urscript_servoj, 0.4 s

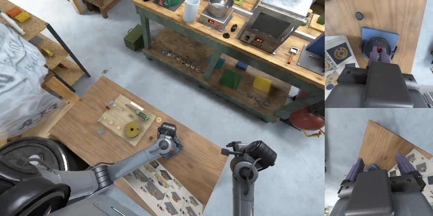R joints 1 16 -19 113 40 -114 40, 401 -246 252, 0 0 -100, -86 -52 0, 94. L joints -3 -2 -34 88 46 -86 50, 357 77 98, 0 0 -100, 88 -47 0, 12. Torso joints 707. Base. Camera 210 27 965, 33 18 -93, 47 -88 0
servoj([0.0175, 0.2716, -0.3241, 1.9644, 0.7031, -1.9844, 0.7007]) # right
rq_move(0) # right
servoj([-0.0497, -0.0338, -0.5862, 1.5345, 0.8050, -1.4931, 0.8657]) # left
rq_move(221) # left
set_torso([0.707])
set_base([0.000, 0.000, 0.0000])

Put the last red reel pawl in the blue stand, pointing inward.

servoj([0.0173, 0.2709, -0.3231, 1.9643, 0.7033, -1.9845, 0.6995]) # right
servoj([-0.0666, -0.1029, -0.5048, 1.4463, 0.7443, -1.3929, 0.8430]) # left
rq_move(255) # left
